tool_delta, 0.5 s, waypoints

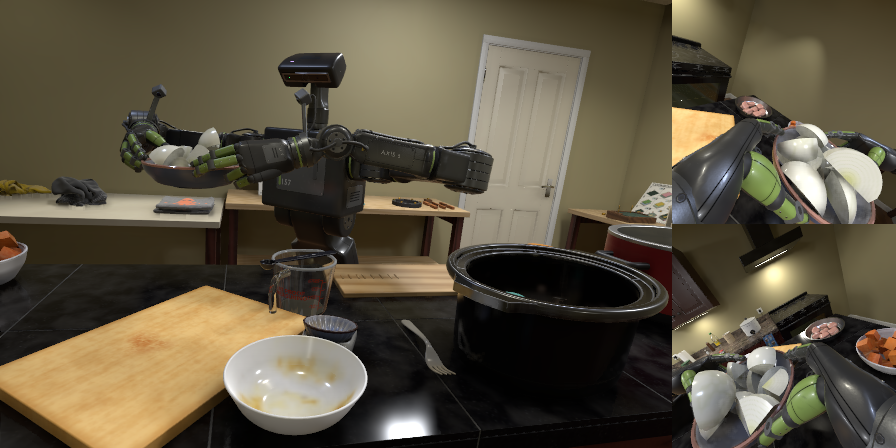R -354 88 865, 81 45 -39, -41 -6 -91, 96, tips 15 -16 122, 24 108 123, 6 105 125, -10 40 66, -21 39 59. L -213 86 792, -78 44 44, 51 6 86, 96, tips 14 16 121, 24 -107 123, 6 -106 125, -9 -40 66, -21 -39 60. Base. Camera 325, 2 22 98, 100 -8 0

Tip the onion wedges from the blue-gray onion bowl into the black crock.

R506499505500500500494t511531506i498492503m503487501r500500499l500500499 L507504507498501502493t505490503i498508503m504528501l500500500 B489511528
